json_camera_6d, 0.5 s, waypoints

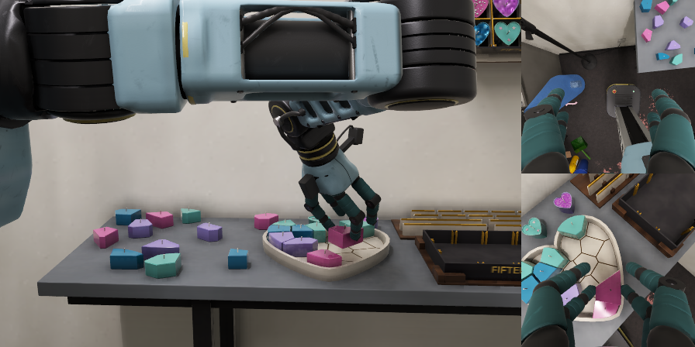R 140 76 890, 38 77 51, 66 16 -74, 46, tips 19 -31 131, 19 31 131, -19 25 132, -19 -25 131. L -518 -183 769, 5 91 40, 98 3 -19, 112, tips 19 66 131, 19 -66 131, -19 -66 131, -19 66 131. Base. Camera 1197, -1 -98 -22
{"right": {"position": [0.140, 0.076, 0.890], "rotation": [0.647, -0.617, 0.447, 0.659, 0.159, -0.735], "gripper": 0.046, "thumb": [0.019, -0.031, 0.131], "index": [0.019, 0.031, 0.131], "middle": [-0.019, 0.025, 0.132], "ring": [-0.019, -0.025, 0.131]}, "left": {"position": [-0.518, -0.183, 0.769], "rotation": [0.185, -0.403, 0.896, 0.982, 0.033, -0.188], "gripper": 0.112, "thumb": [0.019, 0.066, 0.131], "index": [0.019, -0.066, 0.131], "middle": [-0.019, -0.066, 0.131], "ring": [-0.019, 0.066, 0.131]}, "base": [0.000, 0.000, 0.000]}

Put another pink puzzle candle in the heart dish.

{"right": {"position": [0.139, 0.085, 0.891], "rotation": [0.648, -0.617, 0.447, 0.659, 0.159, -0.735], "gripper": 0.046, "thumb": [0.019, -0.031, 0.131], "index": [0.019, 0.031, 0.131], "middle": [-0.019, 0.017, 0.130], "ring": [-0.019, -0.016, 0.129]}, "left": {"position": [-0.518, -0.183, 0.769], "rotation": [0.185, -0.402, 0.897, 0.982, 0.033, -0.188], "gripper": 0.112, "thumb": [0.019, 0.066, 0.131], "index": [0.019, -0.066, 0.131], "middle": [-0.019, -0.066, 0.131], "ring": [-0.019, 0.066, 0.131]}, "base": [0.000, 0.000, 0.000]}
